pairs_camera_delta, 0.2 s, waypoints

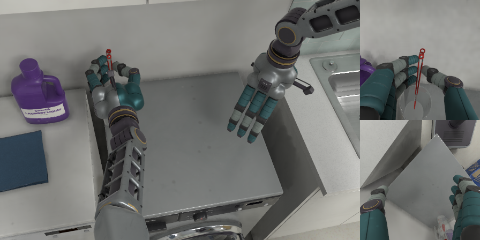R 260 -45 1216, -8 54 84, -55 68 -49, 202, tips 0 -119 232, 37 116 235, 0 116 235, -37 116 235. L -229 -169 1221, -26 -67 69, 96 -25 13, 9, tips 0 18 231, 37 -16 233, 0 -19 234, -37 -23 233. Camera 1212, 9 -54 -84

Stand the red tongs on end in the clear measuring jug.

R: position x=+0 y=+0 z=+0 | L: position x=-2 y=+8 z=+13 grip=-9 thumb thumb_x=+0 thumb_y=-13 thumb_z=-5 index index_x=+0 index_y=+7 index_z=-3 middle middle_x=+0 middle_y=+10 middle_z=-4 ring ring_x=+0 ring_y=+6 ring_z=-2
